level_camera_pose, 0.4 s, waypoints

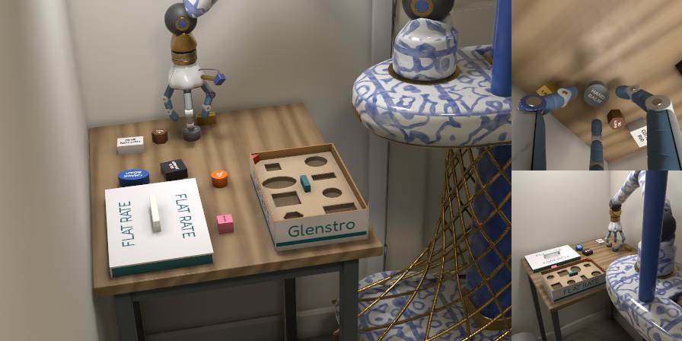R -200 906 1856, 0 100 0, -82 0 -58, 65, tips 0 -40 147, 35 20 146, -35 20 146. Base. Camera 959, -2 50 87, 100 5 0
R450726714500600500418500442065t500500500i500500500m500500500 B500500500

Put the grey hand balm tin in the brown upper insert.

R450733714500600500418500442054t500507500i496498500m504498500
